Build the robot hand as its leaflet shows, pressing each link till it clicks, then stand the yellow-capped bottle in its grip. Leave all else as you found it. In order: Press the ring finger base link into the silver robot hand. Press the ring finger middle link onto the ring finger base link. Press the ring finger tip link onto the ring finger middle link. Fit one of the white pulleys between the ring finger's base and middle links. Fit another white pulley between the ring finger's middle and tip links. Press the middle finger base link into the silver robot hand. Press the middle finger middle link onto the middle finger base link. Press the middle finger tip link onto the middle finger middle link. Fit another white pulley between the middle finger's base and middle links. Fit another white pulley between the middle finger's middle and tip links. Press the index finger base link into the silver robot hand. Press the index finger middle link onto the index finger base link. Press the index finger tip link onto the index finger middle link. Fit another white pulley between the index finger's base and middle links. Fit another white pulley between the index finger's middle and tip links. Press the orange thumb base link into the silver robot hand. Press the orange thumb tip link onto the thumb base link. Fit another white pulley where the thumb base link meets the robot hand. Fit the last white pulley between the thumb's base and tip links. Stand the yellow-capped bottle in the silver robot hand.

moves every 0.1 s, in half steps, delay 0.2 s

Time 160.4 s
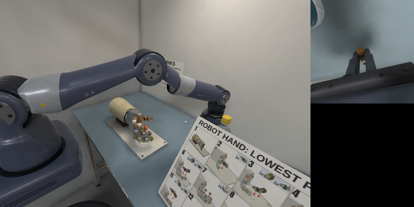C527 R575614394512599512429500570015e495522359

R470486499500492500500
R442472497499482498500
R411456498497466500500
R387446498497450503500
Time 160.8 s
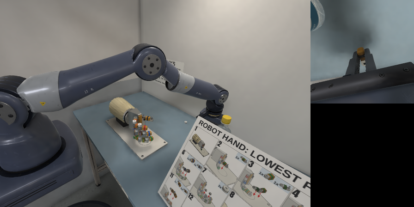C527 R569611394512599513424501565015e492512359

R378442497495440504500
R378442497495434504500
R378446497498432504500
R377448498500430503500
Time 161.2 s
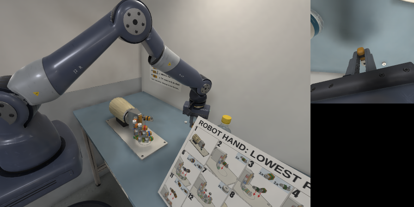C527 R543599393505599514404501527015e480487358

R374450498501430502500
R375454497503436503500
R385468496503448503500
R402484497503462503500
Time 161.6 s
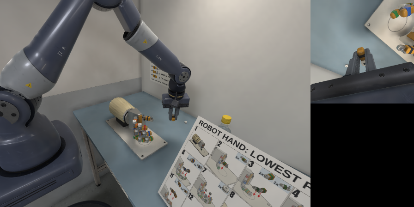C527 R516589392497599515403500476015e465470356

R432502498503474503500
R463516500501486502500
R484514500500494500500
R496504498
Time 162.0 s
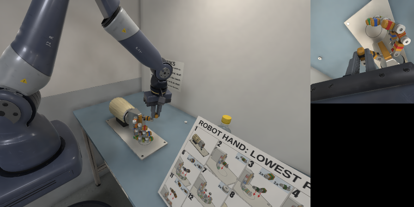C527 R501588392493599515410500457015e458466355

hold
hold
R500500500
R500504500
R500508497500498500500
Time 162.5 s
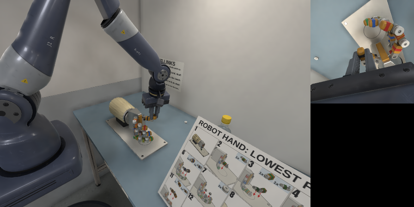C527 R500589392493599515410500456015e458466355

R500510497
R500510500
R500510500
R499510498
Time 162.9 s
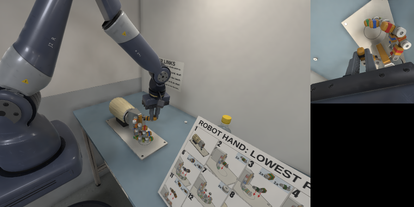C527 R500591392492599515411500455015e459467356

R499510498
R499510498
R499510498
R499510498
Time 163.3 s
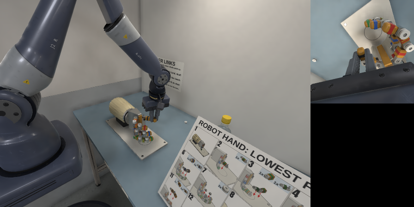C527 R500594392492599515411500455015e461468357

R499510498
R500512497
R499510498
hold
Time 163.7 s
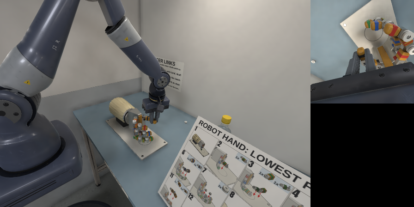C527 R500596392492599515411500455015e462469358

hold
R499502498
R499500498500500500514
R499500498500500500512
hold
